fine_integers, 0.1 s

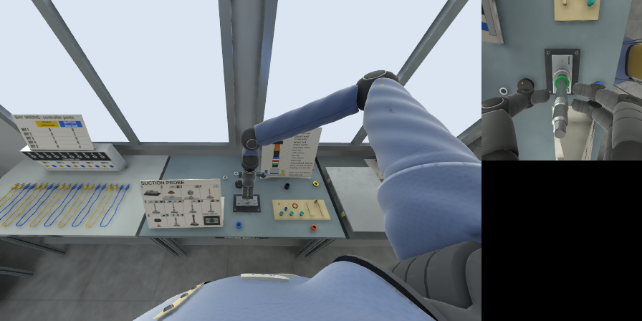R 598 -128 166, 2 1 -100, -97 22 -1, 36, tips 0 -31 159, 15 27 160, -15 28 160. Base. Head -9 48. Camera 136 -18 946, 66 -10 -75, -16 -99 0
59810,-12840,16613,-19439,24403,-24,3599,0,-3116,15885,1517,2685,15984,-1517,2781,16029,0,0,0,-1564,8393

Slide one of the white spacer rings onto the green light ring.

59819,-12938,20683,-19464,24421,-11,3944,0,-3199,15894,1517,2951,15975,-1517,3013,16015,-1,4,3,-1561,8393
